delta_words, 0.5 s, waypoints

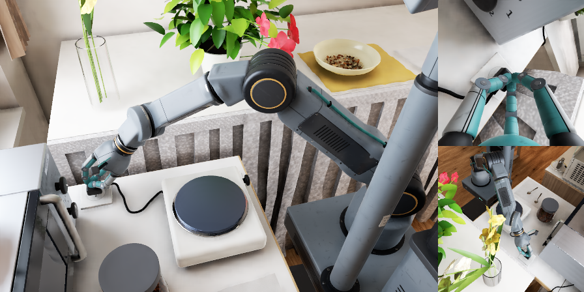R -338 706 634, -66 74 -9, -48 -34 81, 0, tips 0 -5 146, 6 4 147, -5 4 147. Camera 767, 0 67 74, 100 0 0

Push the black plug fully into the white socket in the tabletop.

R down 18 near 1 tipaway 0 open 18t500517490i478487483m523486482
